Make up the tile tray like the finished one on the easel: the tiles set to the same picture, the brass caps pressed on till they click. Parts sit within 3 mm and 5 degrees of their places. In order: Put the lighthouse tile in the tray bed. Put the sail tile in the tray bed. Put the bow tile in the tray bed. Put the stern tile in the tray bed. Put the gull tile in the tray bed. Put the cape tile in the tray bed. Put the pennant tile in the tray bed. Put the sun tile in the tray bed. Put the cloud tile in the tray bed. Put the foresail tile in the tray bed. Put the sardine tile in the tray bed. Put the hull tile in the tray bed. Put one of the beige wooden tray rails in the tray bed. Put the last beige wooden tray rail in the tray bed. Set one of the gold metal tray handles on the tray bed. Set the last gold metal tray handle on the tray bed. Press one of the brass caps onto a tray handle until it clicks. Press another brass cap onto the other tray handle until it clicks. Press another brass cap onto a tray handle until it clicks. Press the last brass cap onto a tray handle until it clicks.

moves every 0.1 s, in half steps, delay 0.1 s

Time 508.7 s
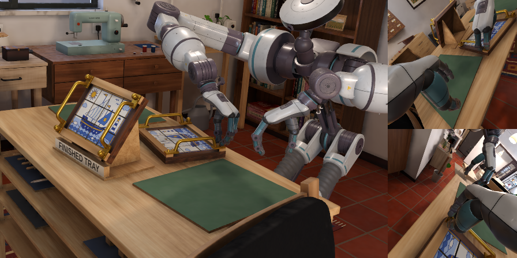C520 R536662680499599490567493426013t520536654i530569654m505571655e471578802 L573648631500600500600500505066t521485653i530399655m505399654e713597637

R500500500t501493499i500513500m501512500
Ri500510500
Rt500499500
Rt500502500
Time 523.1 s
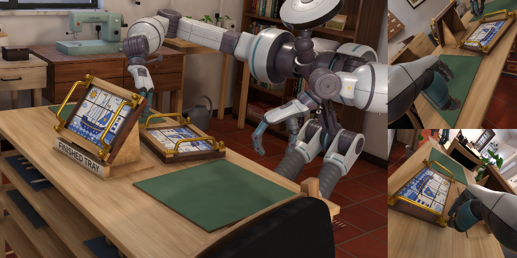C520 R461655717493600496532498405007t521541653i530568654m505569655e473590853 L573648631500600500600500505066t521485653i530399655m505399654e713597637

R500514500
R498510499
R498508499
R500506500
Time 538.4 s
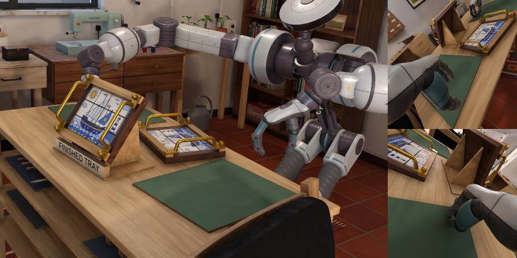C520 R415670734500600496517496402007t521542653i530567655m506571655e471599850 L573648631500600500600500505066t521485653i530399655m505399654e713598637

R500490500
R500492500
hold
R500498500
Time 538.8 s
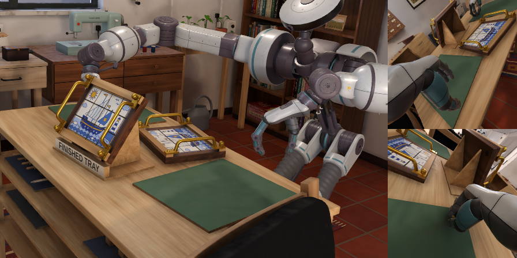C520 R415668734500600496517496402007t521542653i530567655m506571655e471599850 L573648631500600500600500505066t521485653i530399655m505399654e713598637

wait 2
R500494500
R500488500
R500484500
R500480500
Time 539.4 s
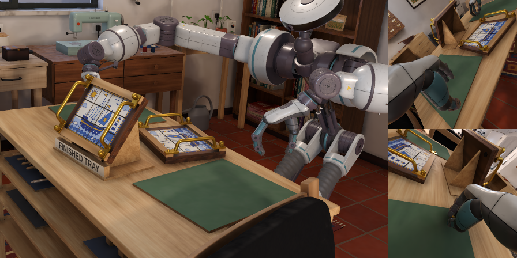C520 R415667734500600496517496402007t521542653i530567655m506571655e471598851 L573648631500600500600500505066t521485653i530399655m505399654e713598637

R500474500
R500468500
R501462498
R503460500
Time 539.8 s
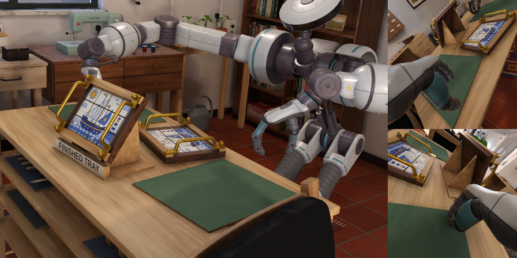C520 R415662734500600496517496402007t521542653i530567655m506571655e471597851 L573648631500600500600500505066t521485653i530399655m505399654e713598637

R508460499
R517462497
R528468498500498500500
R537474499
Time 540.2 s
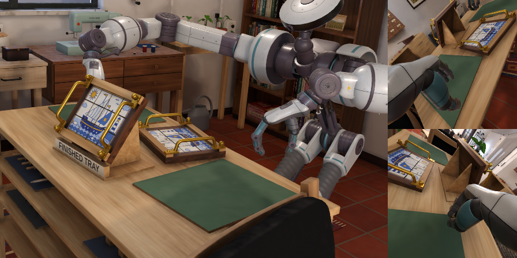C520 R417654733500600496517496402007t521542653i530567655m506571655e472594852 L573648631500600500600500505066t521485653i530399655m505399654e713598637

R548486497500498500500
R558492494500498500500
R568498494500498500500e509508529
R573498493499498502500t500510497i499494498m501494497 Le502492501
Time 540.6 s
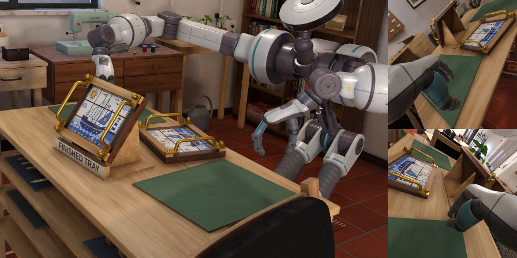C520 R426650733500600496518496402007t521542653i530567655m506571655e474593857 L573648631500600500600500505066t521485653i530399655m505399654e713598637

R573498493t500512497
R573496490498498499500
R569502485500496500500e504508512
R564500479t501512496
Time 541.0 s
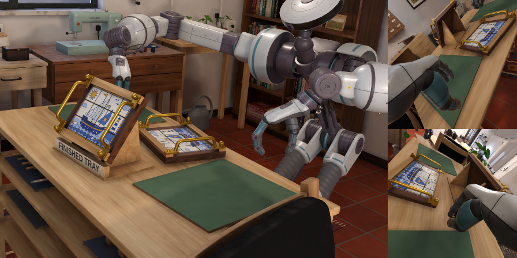C520 R442649731499600496519496402006t521542653i530566655m506571654e476593862 L573648631500600500600500505066t521485653i530399655m505399654e713597637

R560500474
R561502469498498499500t501510497i500495498
R557502464t501509498i500496498m500494498
R552500458500498500500t501508498
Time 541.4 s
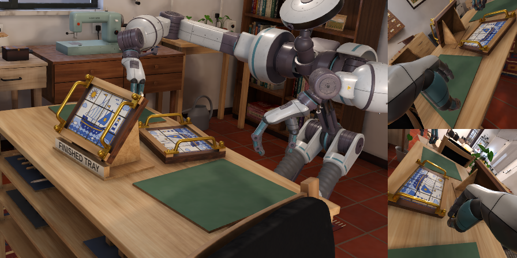C520 R457650725498600495521496402006t521542653i530566655m506571654e475592861 L573648631500600500600500505066t521485653i530399655m505399654e713596637

R548500449499498502500m500495498
R546500442499498502500
R543502435499496502500
R539502430
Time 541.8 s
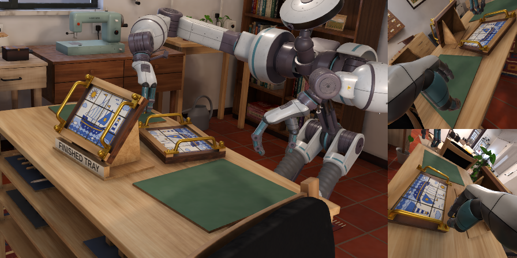C520 R466650715497600495522496403007t521542653i530566654m506571655e473589854 L573648631500600500600500505066t521485653i530399655m505399654e713596637

R537500423497498500500e486482429
R536498418497498500500e488484423
R537500413499498502500t501511497m501494497e490480417
R535500412499498502500t501512496i500495498
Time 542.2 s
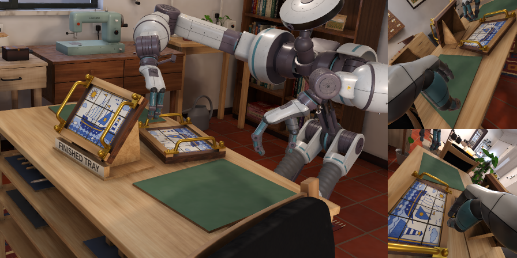C520 R475650696497600495525496403006t521542653i530566654m506571655e470583833 L573649631500600500600500505066t521485653i530399655m505399654e713597637

R537498413497496500500i500494498
R533500418
R532500423498498503500m500493497
R531498429498498503500
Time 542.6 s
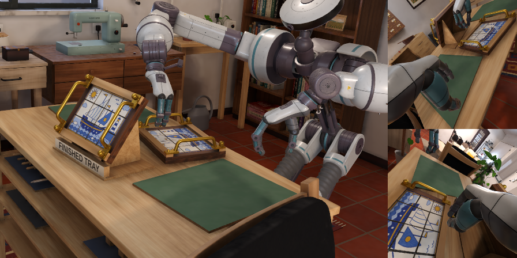C520 R483650678496600494526496404006t521542653i530566654m506571655e470578815 L573648631500600500600500505066t521485653i530399655m505399654e713597637

R528498436
R525498444t500510497i499496498
R518500454499498502500t500508498i499497499m501494497
R516502463
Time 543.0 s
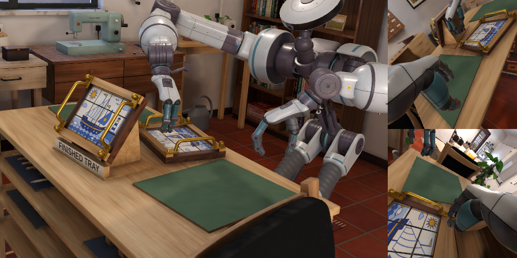C520 R488650665495600494528495404006t521542653i530566654m506571654e472576802 L573648631500600500600500505066t521485653i530399655m505399654e713597637

R514508470
R512516476
R509522484
R504522491497500500500
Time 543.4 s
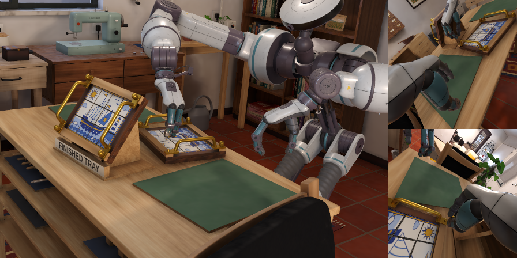C520 R491651659495600494528496404006t521542653i530566654m506571654e472576797 L573648631500600500600500505066t521485653i530399655m505399654e713597637

R501522496
R501520498
R501516498
R500514500
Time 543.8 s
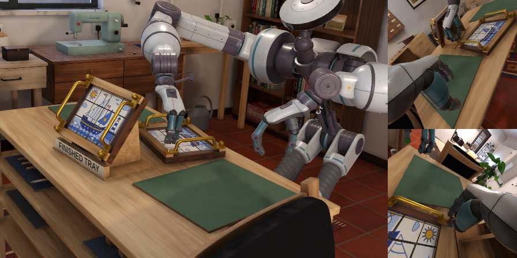C520 R492656658495600493528495404006t521542653i530566654m506571654e472578795 L573648631500600500600500505066t521485653i530399655m505399654e713597637

R500512500
R500510500
R500506500
hold
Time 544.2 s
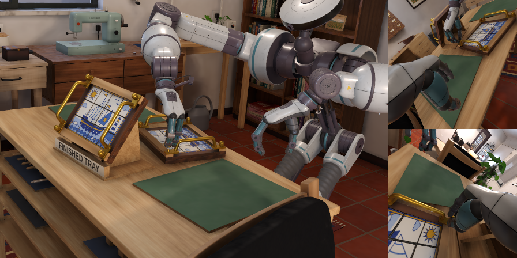C520 R492659658495600493528495404006t521542653i530566654m506571654e472579795 L573648631500600500600500505066t521485653i530399655m505399654e713597637

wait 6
R502500501
R500502503
R500504503
R500504500
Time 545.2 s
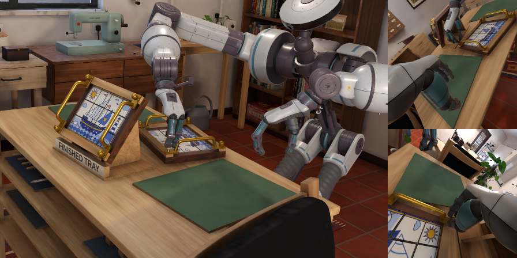C520 R492659658495600493528495404006t521542653i530566654m506571654e472579795 L573648631500600500600500505066t521485653i530399655m505399654e713597637

R501506498
hold
R500504500
R500502500
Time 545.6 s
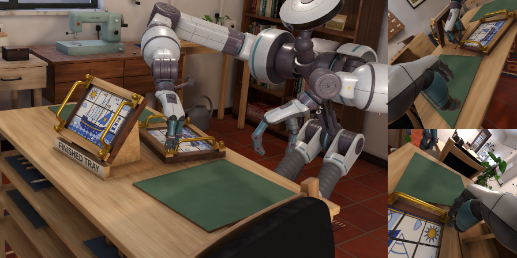C520 R492660658495600493528495404006t521542653i530566654m506571654e472579795 L573648631500600500600500505066t521485653i530399655m505399654e713597637

R500504500
R500504500
hold
R500502500
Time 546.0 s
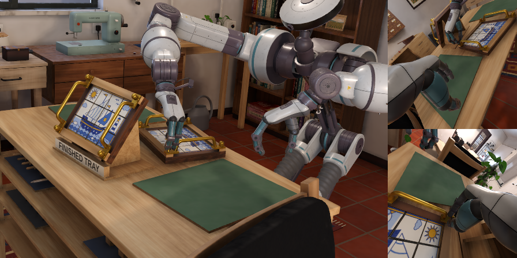C520 R492661658495600493528495404006t521542653i530566654m506571654e472579795 L573648631500600500600500505066t521485653i530399655m505399654e713597637

R500502500
R500504500
hold
hold
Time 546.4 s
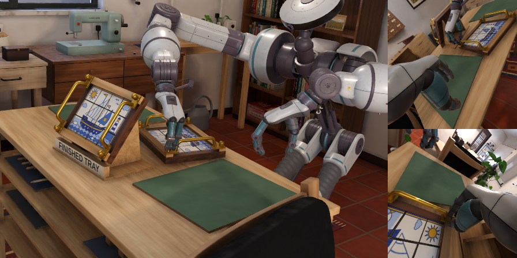C520 R492662658495600493528495404006t521542653i530566654m506571654e472580795 L573648631500600500600500505066t521485653i530399655m505399654e713597637

hold
Rt501514496i500494498m500493497
Rt502520494i499490496m500491496
R500502500
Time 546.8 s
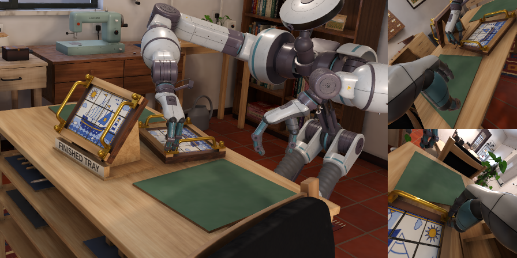C520 R492662658495600493528495404005t522543653i530565654m506571654e472580795 L573648631500600500600500505066t521485653i530399655m505399654e713597637

Rm501490496
R500504500
R500504500
R500504500
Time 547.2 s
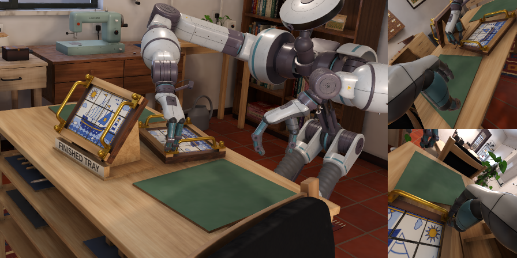C520 R492662658495600493528495404005t522543653i529565654m506571655e472580795 L573648631500600500600500505066t521485653i530399655m505399654e713597637

R500502500
R500502500
R500504500
R500506500
R500508500t501520493i500490496m501489495
Rt502523492i500488495m501488494
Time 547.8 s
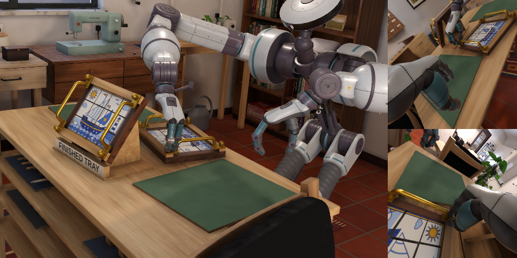C520 R492663658495600493528494404005t522543653i529565654m506571655e472580794 L573648631500600500600500505066t521485653i530399655m505399654e713597637

R500508500t502526490i499486494
R500510500t502527489m501487493
Rt502527490
R500510500t502526490
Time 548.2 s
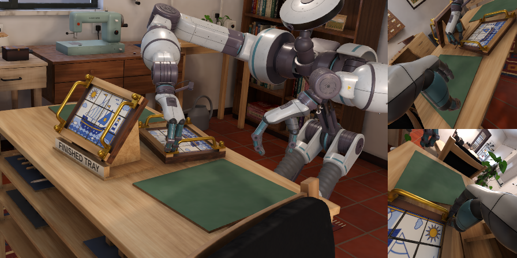C520 R492663658495600493528494404003t521544653i529564654m505571654e472580794 L573648631500600500600500505066t521485653i530399655m505399654e713597637

hold
hold
R498512499e497512500
R498514499
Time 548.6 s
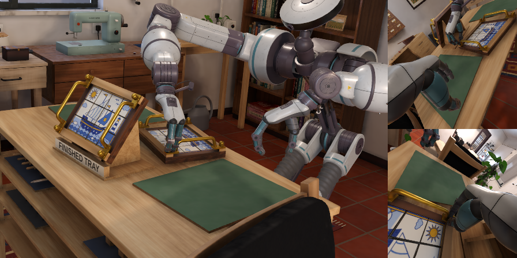C520 R492663658495600493528494404004t521544653i529564654m505571654e472580794 L573648631500600500600500505066t521485653i530399655m505399654e713597637

hold
R498514499
R498516499
hold
hold
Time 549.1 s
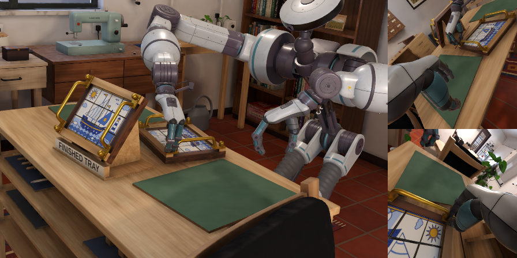C520 R492663658495600492528494404004t521544653i529564653m505571654e471581795 L573648631500600500600500505066t521485653i530399655m505399654e713597637

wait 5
R498514499t501524491i500490496m501489495
R498510499t500520493i500493497m501490495
R498508499t500517495i500495498m501491496
R498506499t500514496i500496499
R498502499t499513496i500497499m501492496
Rt499512496i500497499
R501500498t499511497i500498499m501493497
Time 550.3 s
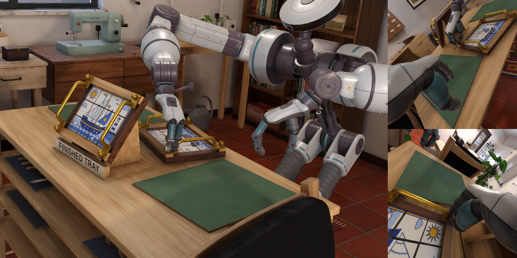C520 R492663658495600493528495404005t521543653i530565654m506572654e471581795 L573648631500600500600500505066t521485653i530399655m505399654e713597637

Rt499510497
R498498499t499508498i500499500m501494498
Rt499507498m500495498
R500496500t499508498m500494498
Rt499509497i500498499m501492497
hold
R501496498
Rm500494497
hold
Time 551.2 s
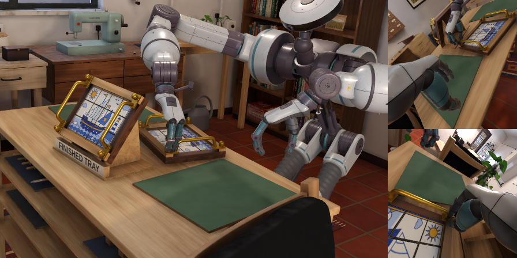C520 R492663658495600493528495404006t521542653i530565654m506572655e472581795 L573648631500600500600500505066t521485653i530399655m505399654e713597637

Rm500493496
hold
Rt499507498m501495497
Rt500502500i500499500m500498500
Rt500499500i500501500m500500501
Rm500501500
Ri500502500
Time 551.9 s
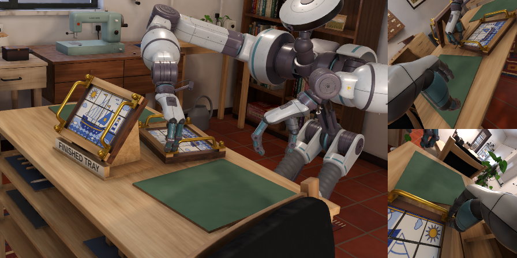C520 R492662658495600493528495404007t522541654i530565654m505572655e472581795 L573648631500600500600500505066t521485653i530399655m505399654e713597637

Rt500500499m500502499
Rt500497500i500503500m500503500
Rt500493500i500509500m500507500
Rt500491500i500514500m500509500
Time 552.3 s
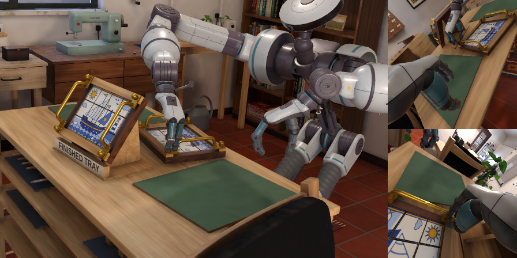C520 R492662658495600493528495404013t521539653i530568654m505575655e472581795 L573648631500600500600500505066t521485653i530399655m505399654e713597637

Rt500492500i500514501m500509500
Rt500496500
Rt500499500i500504500
Rt500501500
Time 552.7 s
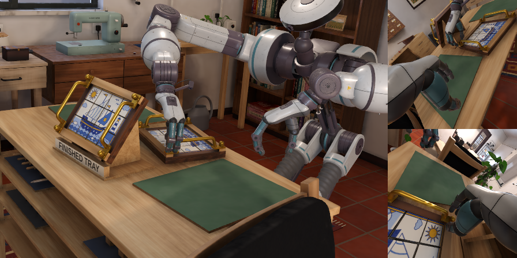C520 R492662658495600493528495404034t521530653i530584655m505585655e472581795 L573648631500600500600500505066t521485653i530399655m505399654e713597637

Rm501500500
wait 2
R499496502t500497500i499504500m500503500
R499490502t500493500i499508500m500507500
R500482500t500490500i500510500m500510500
